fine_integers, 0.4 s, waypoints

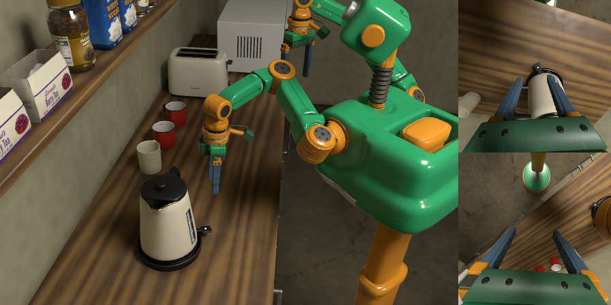R 330 6 385, 0 0 -100, 0 100 0, 80. L 270 344 191, 3 6 -100, -89 45 0, 52. Camera -464 846 903, 66 -50 -57, -60 -80 0
32988,563,38530,8,-31405,29,8000,26956,34435,19094,-16155,26315,521,5249

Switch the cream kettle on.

33002,581,38541,10,-31405,34,8000,27145,33415,26323,-14822,27755,-22,7149
